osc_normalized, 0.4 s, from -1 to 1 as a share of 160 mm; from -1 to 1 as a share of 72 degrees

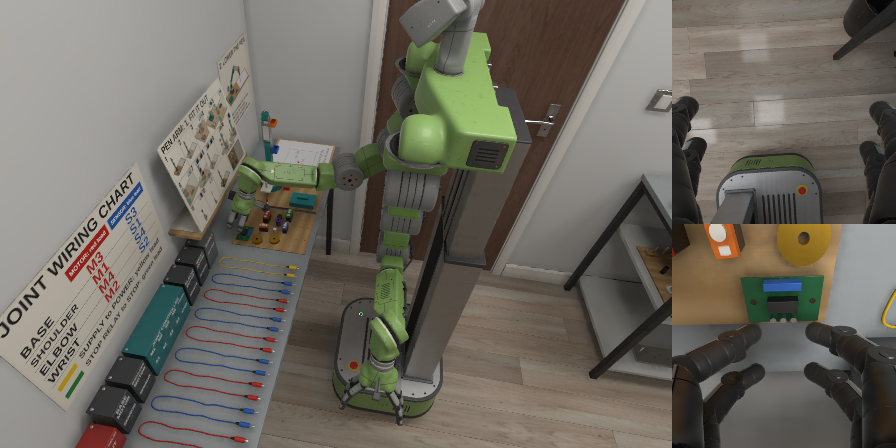R 625 -55 57, 31 0 -95, 1 100 0, 33, tips 19 -24 147, 18 25 146, -18 24 146, -18 -24 146. L 88 491 21, 3 34 -94, 100 -9 0, 126, tips 18 74 147, 18 -74 147, -18 -74 147, -18 74 147. Base. Camera 157 902 1082, 8 -70 -71, -99 -16 4

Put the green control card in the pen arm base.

[0.000, -0.005, -0.168, 0.000, 0.000, 0.000, 0.48, 0.000, 0.000, 0.000, 0.000, 0.000, 0.000, 0.000, 0.000, 0.000, 0.000, 0.000, 0.000, 0.000, 0.000, 0.000, 0.000, 0.000, 0.000, -1.00, 0.000, 0.000, 0.000, 0.000, 0.000, 0.000, 0.000, 0.000, 0.000, 0.000, 0.000, 0.000, 0.000, 0.000, 0.000]
